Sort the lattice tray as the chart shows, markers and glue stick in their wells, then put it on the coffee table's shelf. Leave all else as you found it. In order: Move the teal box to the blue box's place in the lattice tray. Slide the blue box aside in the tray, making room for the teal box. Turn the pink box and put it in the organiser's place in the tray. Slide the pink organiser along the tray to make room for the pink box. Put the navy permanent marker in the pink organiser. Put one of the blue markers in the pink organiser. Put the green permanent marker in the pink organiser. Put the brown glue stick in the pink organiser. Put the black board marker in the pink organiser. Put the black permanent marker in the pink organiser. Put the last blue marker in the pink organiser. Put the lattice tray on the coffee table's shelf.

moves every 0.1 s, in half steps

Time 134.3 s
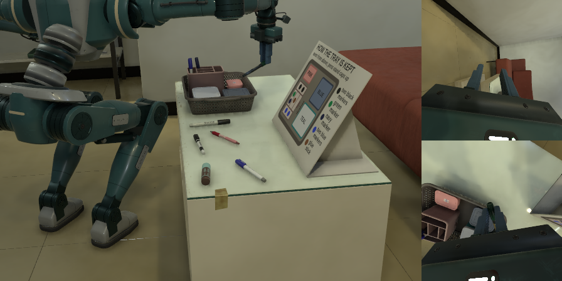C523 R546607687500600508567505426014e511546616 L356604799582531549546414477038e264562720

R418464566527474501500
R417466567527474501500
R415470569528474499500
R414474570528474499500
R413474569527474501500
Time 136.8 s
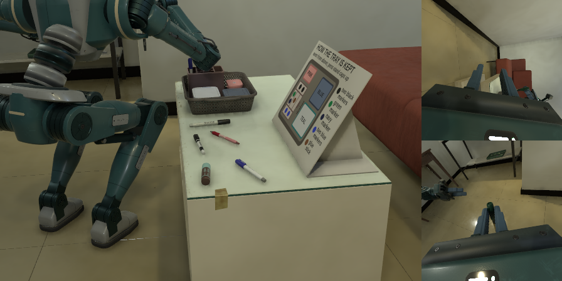C523 R426583775444542571582513556014e490599685 L356604799582531549546414478038e264562720

R421496551520480500500
R439496541516484501500
R464498526510490501500
R486500512
hold
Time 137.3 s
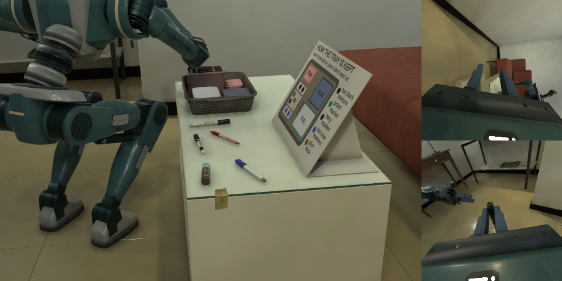C523 R409581786434533568572503569014e481600694 L356604799582531549546414477038e264562720

hold
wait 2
B500500499
B500501494
B501503486
B502505476
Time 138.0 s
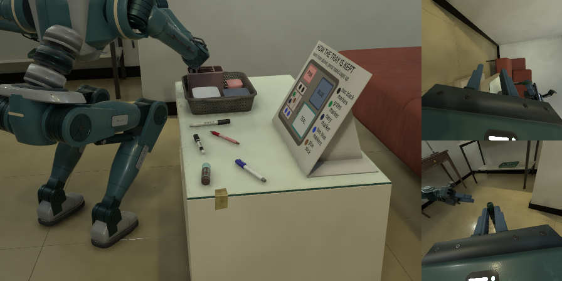C523 R411582786435533569574503567014e482600692 L358604800583531547546414477038e264562722

B503507466
B504508457
B504509449
B505511442
B506513435
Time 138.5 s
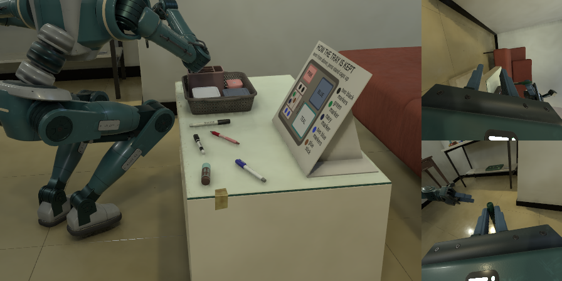C523 R427582784446533578583503556014e482600679 L376604806589531535542414470038e273562745

B506513430
B506514426
B507515422
B508515419
B508515419
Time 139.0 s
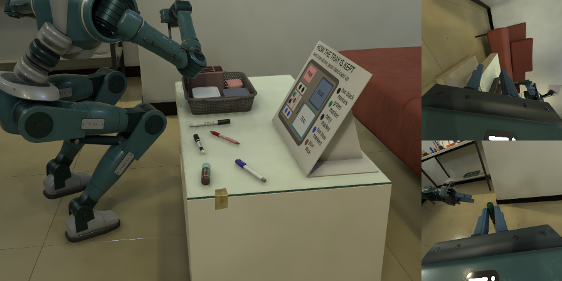C523 R457582773472533590596503528014e479600658 L415604809595531506531414459038e297562780

B507515419
B507515420
B507514423
B506514427
B506513431
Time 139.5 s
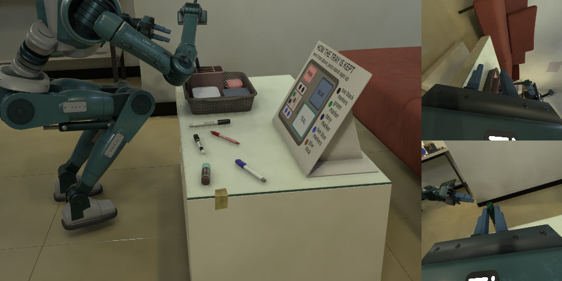C523 R481582754500533595600503499014e469600637 L452604801593531478517414452038e330562807

B505512437
B505510444
B504509452
B503508460
B502506468
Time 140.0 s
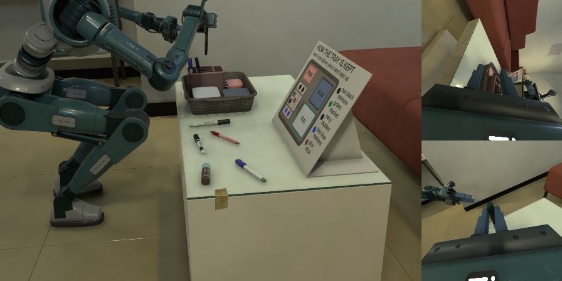C523 R494582737519533593598503479014e459600626 L475604789586531460507414449038e357562820

B502504478
B501502488
hold
hold
hold
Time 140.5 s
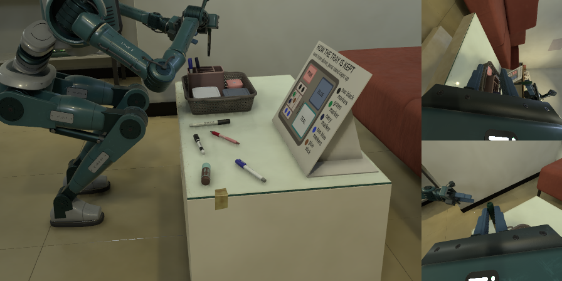C523 R497582733523533592597503475014e456600623 L479604786585531457505414449038e363562822

hold
R496524502
R492544500500498500500
R493552499
R496548499
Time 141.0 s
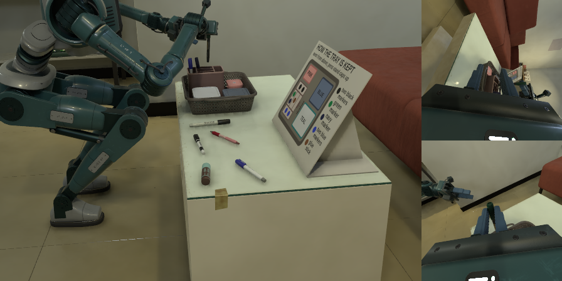C523 R496589733522533592597503476014e453603622 L479604786585531457505414449038e363562822

R497550497
R497552497
R497560497
R497568494
R497566494
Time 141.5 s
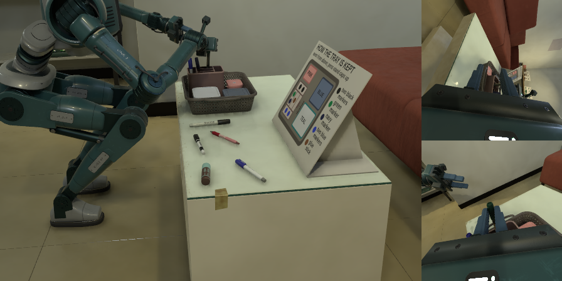C523 R495605732522533592597503476014e447609619 L479604786585531457505414449038e363562822

R498558496
R498544496
R499530499
R499516499
R500504500500500500514
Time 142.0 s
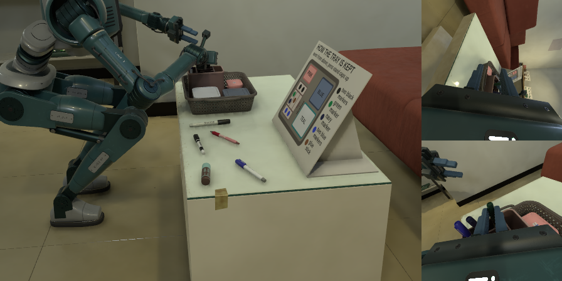C523 R494615731522533592597503476014e444611618 L479604786585531457505414449038e363562822

R500500500
hold
hold
R500496497
R495480479
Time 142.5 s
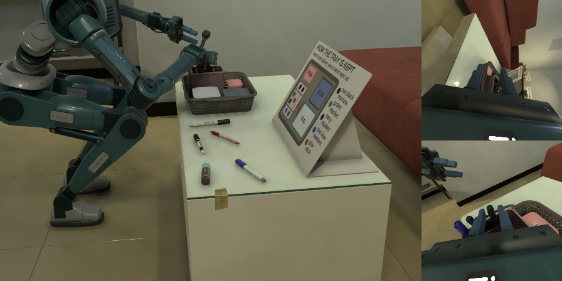C523 R494615731522533592597503476028e444611618 L479604786585531457505414449038e363562822

R492468456497500500518
R493478429489498500500
R496494408479496502500
R497508395472496504500
R499516391469496504500
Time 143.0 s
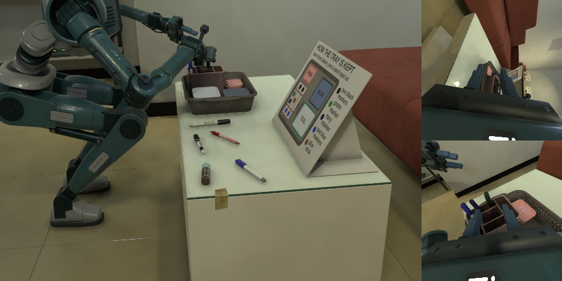C523 R493611711520545587597501477046e444605602 L479604786585531457505414449038e363562822

R500520390469496504500
R502520388468494502500
R502520388466494504500
R502518388466494504500
R500518387466496504500
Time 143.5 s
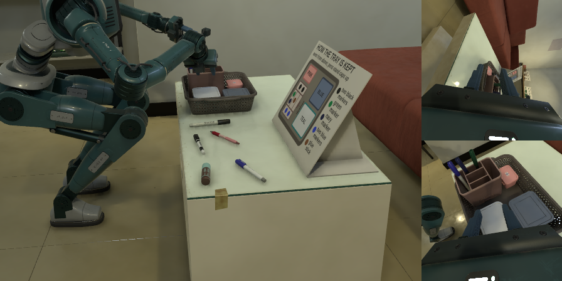C523 R493616682515569570598498481046e440593584 L479604786585531457505414449038e363562822

R501518385466496504500
R501518385468496505500
R501518385468494505500
R502516388468494502500
R500516387468496502500
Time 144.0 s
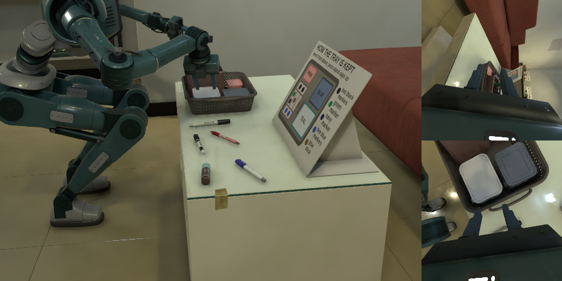C523 R493620651511588547599496486046e434581572 L479604786585531457505414449038e363562822

R500516387466496504500
R501516385466496504500
R503514387468496502500
R501514385468496502500
R501514385466496504500
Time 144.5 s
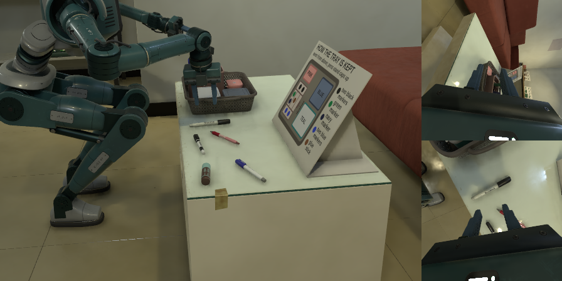C523 R493624620507598519599495491046e428573566 L479604786585531457505414449038e363562822

R501512385466496504500
R503512387469496504500
R503510387469496504500
R501510385468496502500
R503510387468496502500
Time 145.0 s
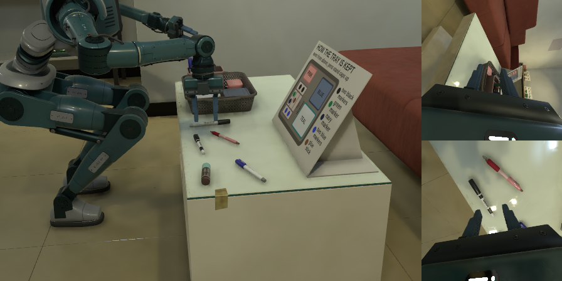C523 R493626592503600493600496495046e423569563 L479604786585531457505414449038e363562822

R503510387468496502500
R502510388468496502500
R500508387468496502500
R502510388468496502500
R503516398470496502500
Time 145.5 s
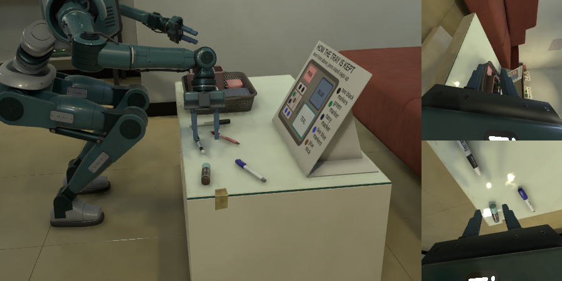C523 R493629558501592461600499500046e421567561 L479604786585531457505414449038e363562822

R504524415475496501500
R500536450484498502500
R500542483
R500530500
hold
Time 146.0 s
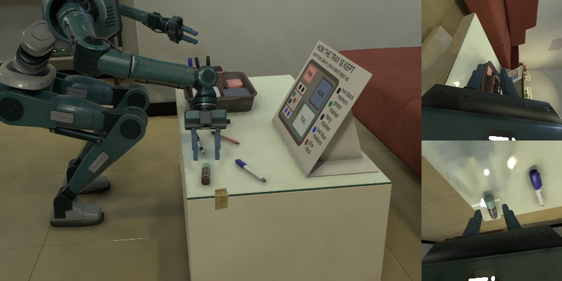C523 R493637546500587450600501502046e421570562 L479604786585531457505414449038e363562822

R501500501
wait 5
R501498501
hold
hold
hold
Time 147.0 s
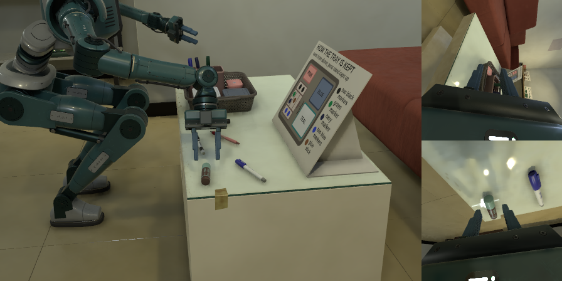C523 R493637546501587450600500502046e422570562 L479604786585531457505414449038e363562822

R498512496499504499500
R496522493499506499500
R497526494
R499524499500502500500
R500524500
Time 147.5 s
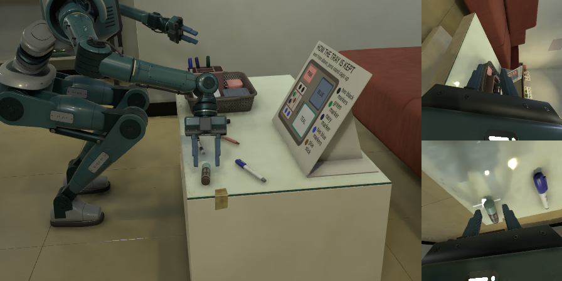C523 R493642545500586450600500499046e422572563 L479604786585531457505414449038e363562822

R500522500
R500514500
hold
hold
R500502500500500500470
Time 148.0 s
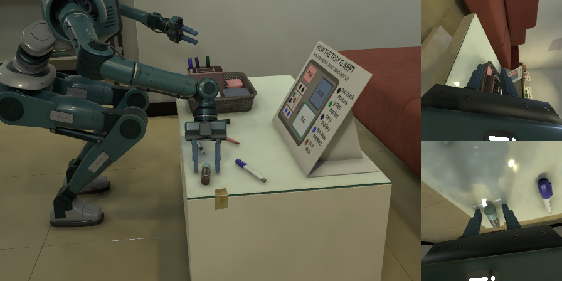C523 R493645545500586450600500498046e423573564 L479604786585531457505414449038e363562822

hold
hold
hold
hold
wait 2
R499502499500500500490
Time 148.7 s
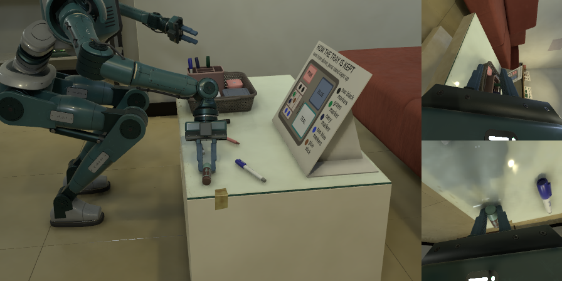C523 R493645545500586450600499498023e423573564 L479604786585531457505414449038e363562822

R499496499
R499470504
R502442516503500500500
R500442552513502498500
R498460589524504498500
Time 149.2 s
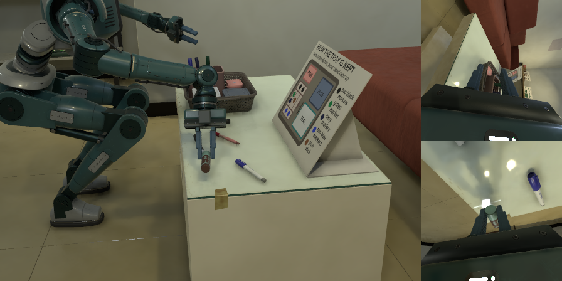C523 R493636550500588453600499498022e421569562 L479604786585531457505414449038e363562822

R496470609528506496500
R496472615530506495500
R497474616530506495500
R497476616531504496500
R497476616531504496500
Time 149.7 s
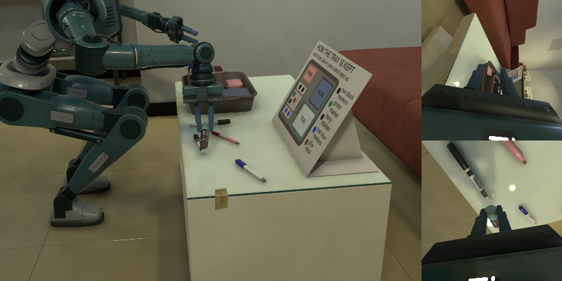C523 R492629581503598478600495493022e422569562 L479604786585531457505414449038e363562822

R499474617530506495500
R499472617530506495500e519506509
R497472616530504495500e520506511
R497474616530504495500
R497474616531504496500
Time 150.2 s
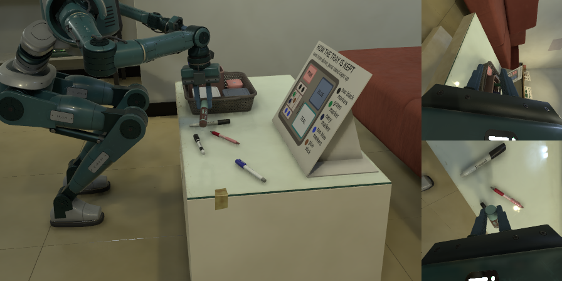C523 R492622612508600505599493487022e427571565 L479604786585531457505414449038e363562822

R497472616531504496500
R497472616530506495500
R497470616530506495500
R499470615530504495500
R499470615530504495500
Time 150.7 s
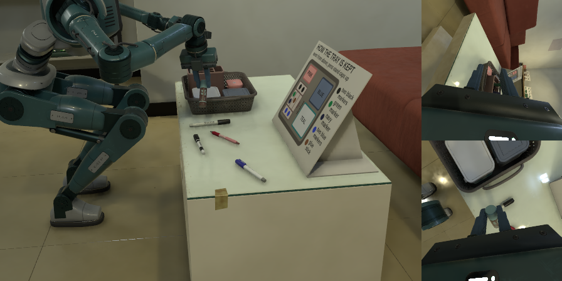C523 R491614644513594532598493481022e435578572 L479604786585531457505414449038e363562822

R499470615531504494500
R499468615531504494500
R499468615530504495500
R499468615530506495500
R497468613530506495500
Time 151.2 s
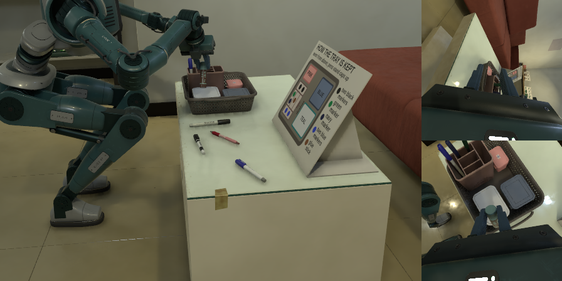C523 R491606675519581555597495475022e445586584 L479604786585531457505414449038e363562822

R498468612530504495500
R498466612531504494500
R497466613531506494500
R498468612530506495500
R498470609530504495500
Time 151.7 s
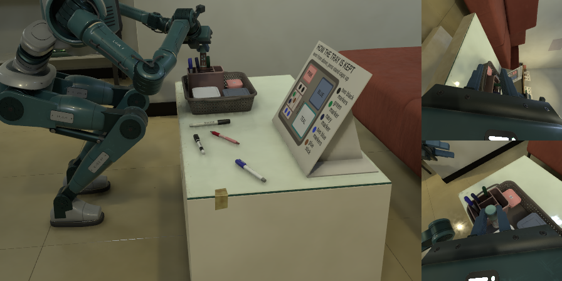C523 R491597706525562574595497470022e452595602 L479604786585531457505414449038e363562822

R498478600527504495500
R499504568520504497500
R499528533510502498500
R502528510
hold
